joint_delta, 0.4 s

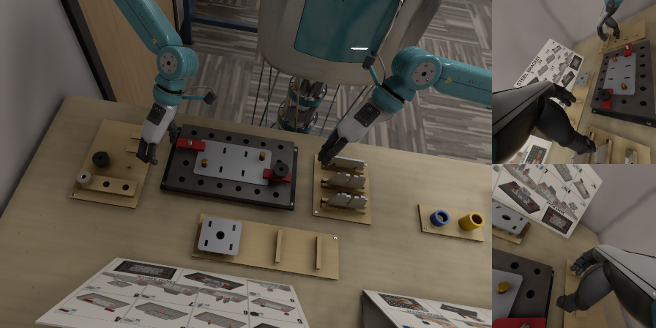R joints 20 71 -57 119 14 -64 91, 370 -378 107, 0 0 -100, 90 -45 0, 57, tips 15 11 124, 21 82 125, 4 83 126. L joints 55 35 -81 128 31 -73 51, 347 32 198, 0 0 -100, -76 65 0, 83, tips 15 2 125, 24 -96 125, 7 -96 125. Torso joints 475. Base. Camera 766 -187 800, -49 2 -87, -12 99 10

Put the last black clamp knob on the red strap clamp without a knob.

R478571525353573662490501t500500500i500500500m500500500 L500499500500500499500499t500500500i500500500m500500500 B500500500
